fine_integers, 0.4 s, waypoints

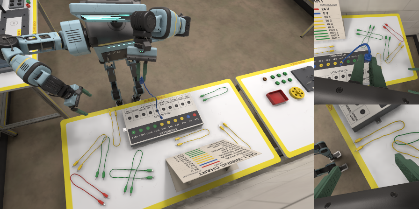R 473 -270 214, 15 44 -88, 95 -31 0, 110. L 588 15 500, 58 -22 -79, -35 -94 0, 12. Base. Camera 988 -90 1056, -42 20 -88, 32 95 7
47303,-26981,21396,-22707,-16427,-5614,11000,58759,1493,50038,28185,-5001,9706,1179,0,0,0

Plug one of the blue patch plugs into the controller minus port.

47320,-27138,21349,-22689,-16407,-5645,11000,58777,1295,50007,28239,-5030,9712,43,-3,-30,-10
